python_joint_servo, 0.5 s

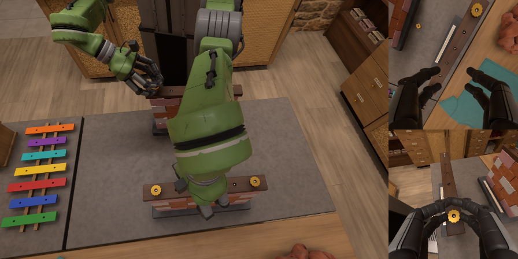R joints -17 -67 76 99 86 -116 58, 259 48 284, -9 74 -67, 99 12 0, 0, tips 19 -7 142, 18 3 140, -18 18 146, -18 -17 145. L joints 5 6 84 25 64 -153 -76, 560 237 334, 0 0 -100, 71 71 0, 49, tips 18 33 147, 18 -33 147, -18 -32 146, -18 32 146. Torso joints 816. Base. Camera 660 236 782, -47 -8 -88, -20 98 2
right.servo_j([-0.293, -1.169, 1.319, 1.726, 1.496, -2.019, 1.010])
right.gripper.move(0.000)
right.move_thumb(0.019, -0.007, 0.142)
right.move_index(0.018, 0.003, 0.140)
right.move_middle(-0.018, 0.018, 0.146)
right.move_ring(-0.018, -0.017, 0.145)
left.servo_j([0.081, 0.111, 1.460, 0.433, 1.114, -2.662, -1.325])
left.gripper.move(0.049)
left.move_thumb(0.018, 0.033, 0.147)
left.move_index(0.018, -0.033, 0.147)
left.move_middle(-0.018, -0.032, 0.146)
left.move_ring(-0.018, 0.032, 0.146)
torso.move(0.816)
base.move(0.000, 0.000, 0.000)

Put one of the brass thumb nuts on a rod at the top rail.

right.servo_j([-0.293, -1.159, 1.308, 1.709, 1.491, -2.011, 0.999])
right.move_thumb(0.019, 0.006, 0.135)
right.move_index(0.018, -0.015, 0.129)
right.move_middle(-0.018, -0.017, 0.127)
right.move_ring(-0.018, 0.016, 0.127)
left.servo_j([0.081, 0.112, 1.459, 0.432, 1.114, -2.662, -1.325])
left.move_middle(-0.018, -0.031, 0.146)
